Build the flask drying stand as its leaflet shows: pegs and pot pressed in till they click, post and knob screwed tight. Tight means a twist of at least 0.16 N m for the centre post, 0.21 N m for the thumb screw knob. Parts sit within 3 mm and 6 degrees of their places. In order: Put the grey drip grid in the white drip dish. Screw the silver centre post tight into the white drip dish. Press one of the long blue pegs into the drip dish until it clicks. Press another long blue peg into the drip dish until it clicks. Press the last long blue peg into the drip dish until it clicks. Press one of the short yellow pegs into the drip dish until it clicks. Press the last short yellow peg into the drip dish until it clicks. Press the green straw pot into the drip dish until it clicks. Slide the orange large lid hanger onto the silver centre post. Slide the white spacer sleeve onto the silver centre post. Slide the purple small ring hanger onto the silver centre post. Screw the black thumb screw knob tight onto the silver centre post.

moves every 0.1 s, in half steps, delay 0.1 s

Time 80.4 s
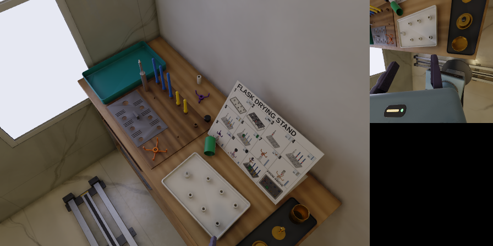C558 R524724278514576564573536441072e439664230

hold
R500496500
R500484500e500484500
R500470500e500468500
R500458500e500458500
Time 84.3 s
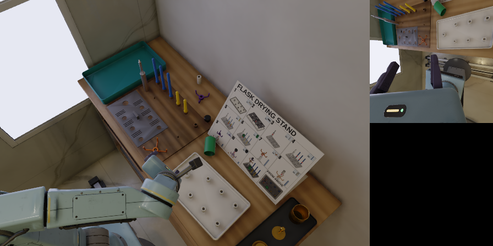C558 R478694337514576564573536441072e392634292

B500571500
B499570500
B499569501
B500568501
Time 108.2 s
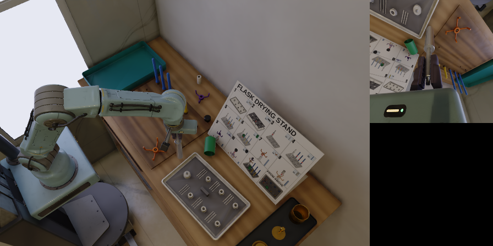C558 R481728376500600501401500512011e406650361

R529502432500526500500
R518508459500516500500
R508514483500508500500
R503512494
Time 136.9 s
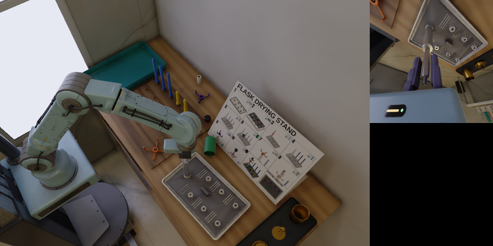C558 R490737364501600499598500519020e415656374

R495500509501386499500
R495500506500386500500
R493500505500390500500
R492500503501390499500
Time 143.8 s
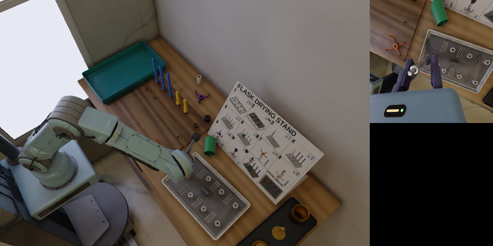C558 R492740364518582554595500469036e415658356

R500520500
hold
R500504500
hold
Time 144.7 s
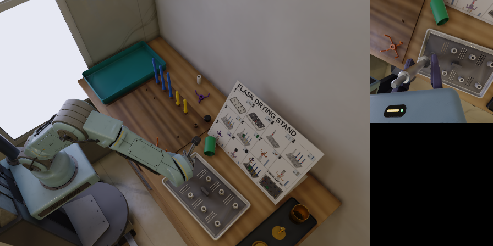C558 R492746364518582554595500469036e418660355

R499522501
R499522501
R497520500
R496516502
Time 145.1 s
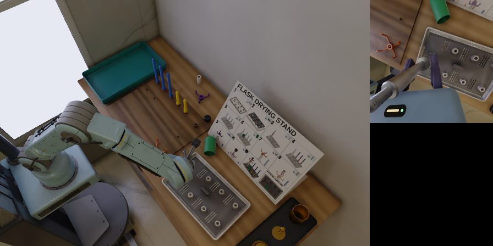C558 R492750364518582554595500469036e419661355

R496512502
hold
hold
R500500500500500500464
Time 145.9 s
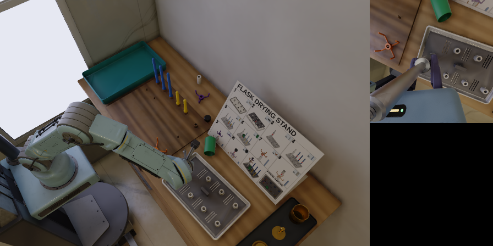C558 R491752364518582554595500469025e420662354

hold
hold
R501500499500506500500
R501500499501512501500
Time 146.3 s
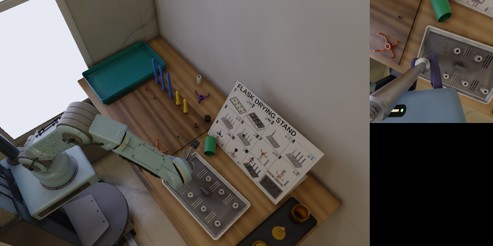C558 R491752364518582554595499469025e420662355

R500500497501522501500
R501500496501528501500
R501500496501528501500
R501500496500530503500
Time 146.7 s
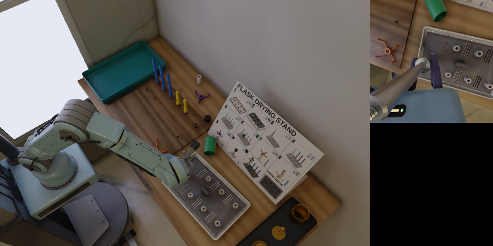C558 R491752364525582552591499458025e418660356

R500500497499532501500
R500500497499532501500
R498500496500530503500
R498500496501528501500
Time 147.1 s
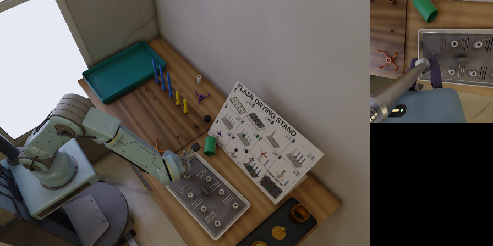C558 R492752363535582546580499440025e415657359

R498500496500522500500
R500500497500514503500
R501500499500508503500
hold
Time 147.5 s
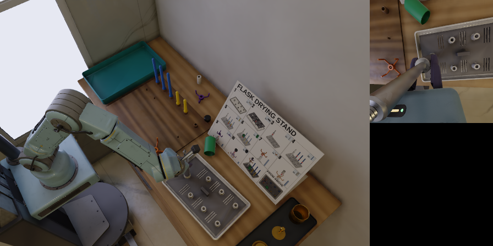C558 R491752363542582540570499429025e413656361

hold
R501500499501504501515
R501500499501502501513
hold
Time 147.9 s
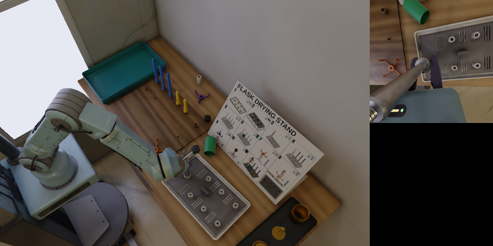C558 R491752362542582540569500428027e413656361

hold
R499500501500502500500
hold
hold
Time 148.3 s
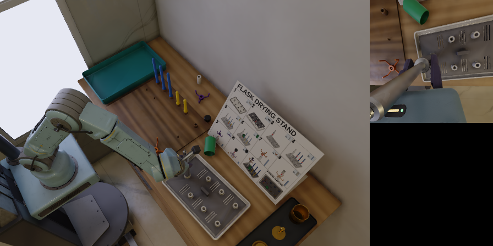C558 R491752362542582539568500427038e413656361

hold
R500496497
R498488493
R491470483
R479452481500500500492
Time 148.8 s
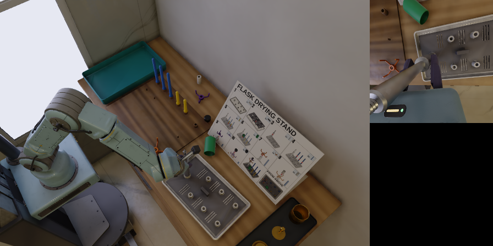C558 R491751362542582539568500427038e413655361

R461444495499496501500
R449446518497494503500
R440458548497492503500
R436468574496490504500
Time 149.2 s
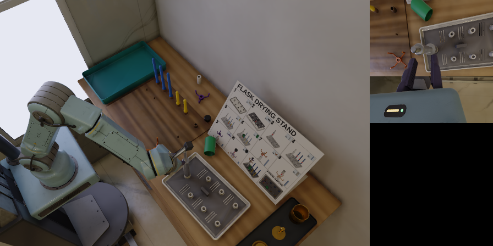C558 R482739362540583540571500429030e399646364

R444478592495486506500
R454484602492484506500
R467490605492482506500
R477494606493482507500
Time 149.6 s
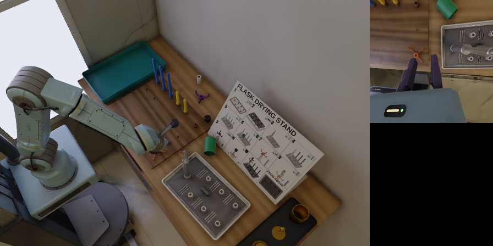C558 R471735383533586539578499437030e390641373

R483496609493484507500
R487496610493484505500e500502533
R492498611493486505500
R496500609494488503500
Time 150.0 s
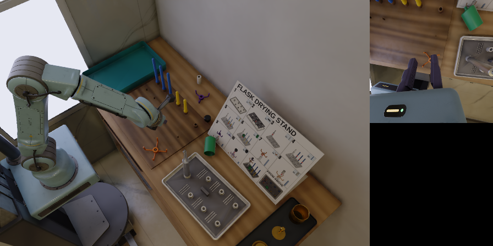C558 R468734403525589539584500446030e389641379

R502502612494488503500
R504502609496490502500
R507504609497492503500
R507504611497494503500
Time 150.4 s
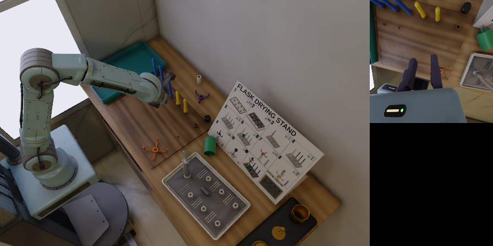C558 R468734430519591537589500454030e393645392

R509504610497494500500
R508504607497492500500
R508504596497492500500
R507504579499494501500
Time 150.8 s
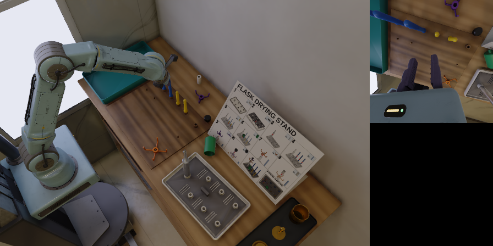C558 R470735451517592535591500458030e396650402

R503502556
R502500534500498500500
R501500514
hold
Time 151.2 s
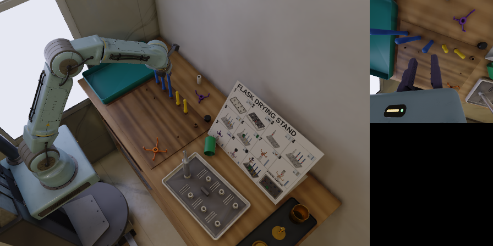C558 R471735464515593535592500461030e399655410

hold
R500500500
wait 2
R501510501
R503522506
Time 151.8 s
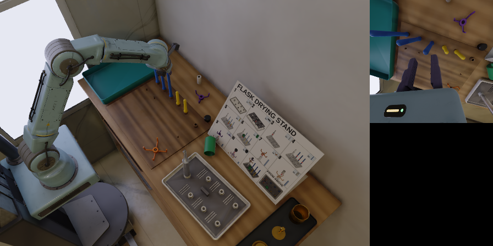C558 R471735465515592535592500461030e399655410

R502534513
R502542515
R501540517
R501534514
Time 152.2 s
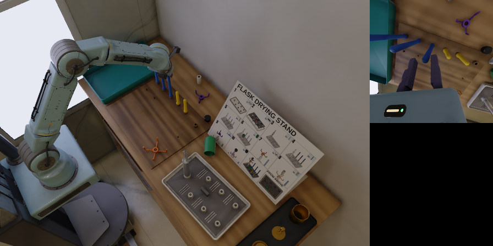C558 R472744468515592535592500461030e402659414

R499522510
R499514507
R499506504
hold
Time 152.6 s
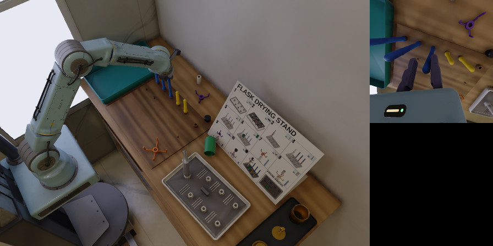C558 R471748470515592535592500461030e403660415

hold
R500500500500500500470
hold
hold
hold
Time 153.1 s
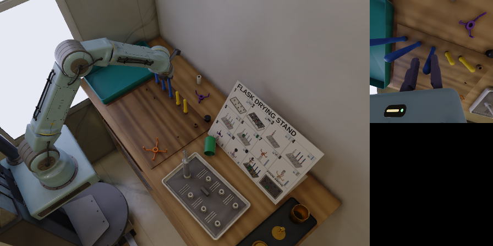C558 R471748470515592535592500461020e403661415

hold
hold
hold
hold
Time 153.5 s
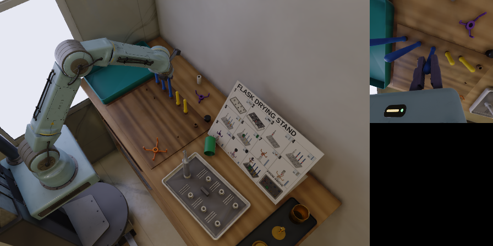C558 R471748470515592535592500461012e403661415

R500490500
R500478500
R500464500
R500458500
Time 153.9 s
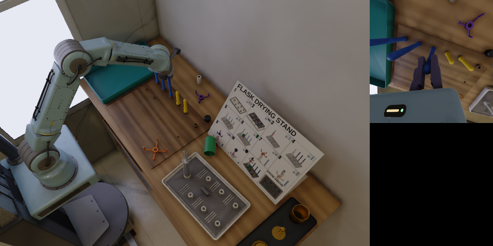C558 R471745470515592535592500461012e402660415

R500466500
R500476500
R501488499
hold
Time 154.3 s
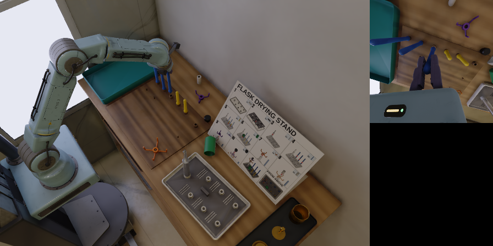C558 R471738470515592535592500461012e400658414

R500500500
hold
hold
R498496487500502500500
R497490470500506500500
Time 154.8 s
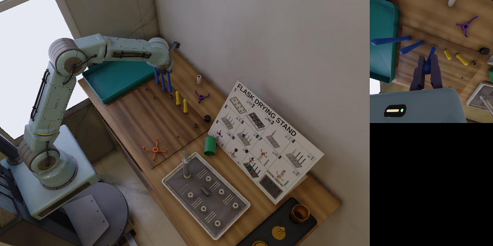C558 R471737470515592535592500461012e400658414

R497480444500510500500
R499474421499514501500
R503472404499516501500e482466446
R510474396500518500500
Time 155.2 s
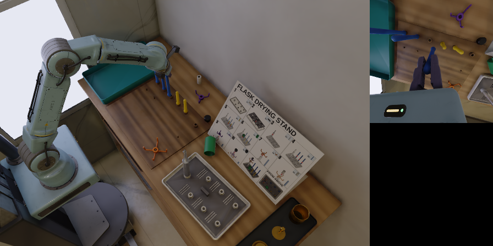C558 R471734458517593534589500454012e396652408

R520480394500522500500
R528484394500528500500
R537492396499530501500
R544496397500530500500
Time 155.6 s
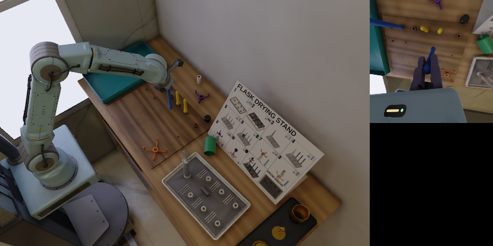C558 R476729432524592530578500438012e394647396

R547500397500530500500
R547500400500530500500
R550502400499528499500
R551502398499526499500
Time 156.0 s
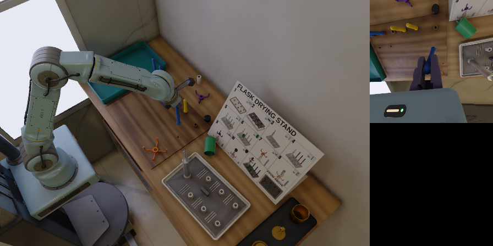C558 R486729410529593524562500422012e398648391

R551502401500524500500
R554506404500522500500
R559510405500518500500
R560512406500516500500e552530466
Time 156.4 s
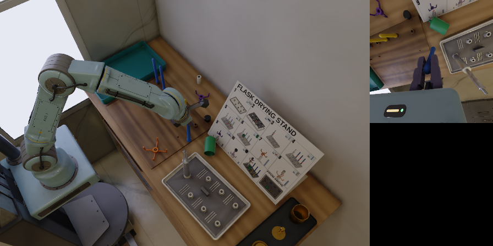C558 R496729391533593519549500413012e404650388

R562512408500514500500
R562512408500512500500
R563514409499512499500
R563514409500512497500
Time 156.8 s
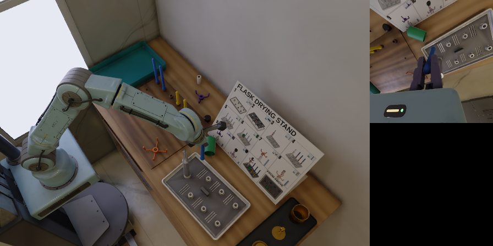C558 R509732371534593515540501408012e416658380

R562512410501512499500
R562512408500512500500
R562514408499512499500
R560514409499512499500
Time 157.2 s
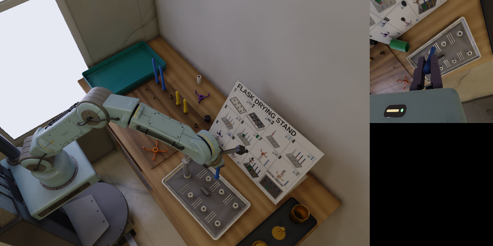C558 R522735351536593512531501405012e429670371

R554512419501510499500
R546510434501508499500
R533506452499506499500
R520504472499504499500
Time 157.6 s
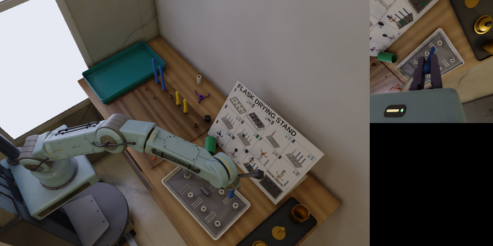C558 R534737333537593510523501403012e440687358

R508502488
R503500497
hold
hold
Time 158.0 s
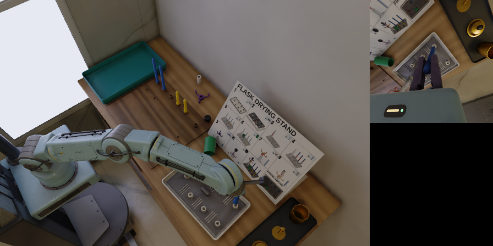C558 R537738330537592508522500402012e442692355

hold
R501506499
R504514496
R504518496
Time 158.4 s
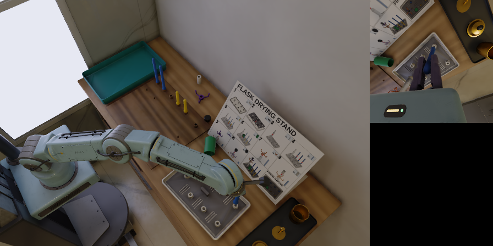C558 R537739329537592508522500402012e442693354

R503516497
R501516499
R501516499
R500516500
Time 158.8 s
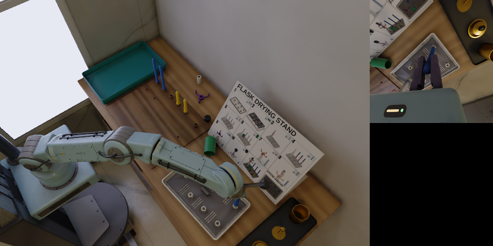C558 R538743329537592508522500402012e443695354

R499516501
R500520500
R500522500
R500524500
